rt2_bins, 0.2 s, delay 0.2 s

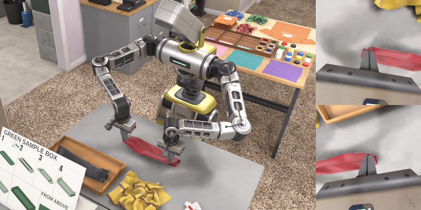R 443 -73 896, -12 -2 -99, 8 -100 1, 2. L 424 180 894, -13 -1 -99, 8 -100 0, 2. Base. Camera 1328 688 1952, -67 -44 -59, -58 81 5

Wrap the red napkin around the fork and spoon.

0 131 128 120 127 135 128 255 131 129 120 127 135 128 255 128 128 128
